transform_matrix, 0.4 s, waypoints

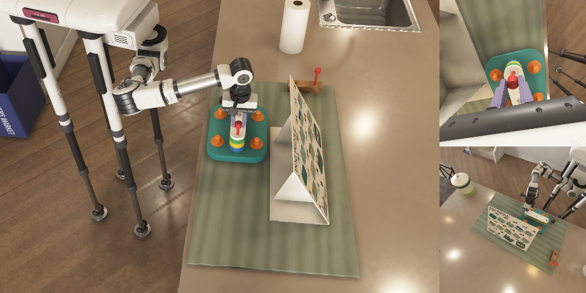R 654 -210 174, 0 0 -100, -97 -24 0, 23. Base. Camera 907 -1192 1226, -20 62 -76, 95 32 1
matrix: 0.243 -0.970 0.001 0.654 -0.970 -0.243 0.000 -0.210 0.001 -0.001 -1.000 0.174; gripper: 0.023
base: 0.000 0.000 0.000

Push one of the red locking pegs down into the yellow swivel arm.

matrix: 0.244 -0.970 0.001 0.654 -0.970 -0.244 0.000 -0.210 0.001 -0.001 -1.000 0.164; gripper: 0.018
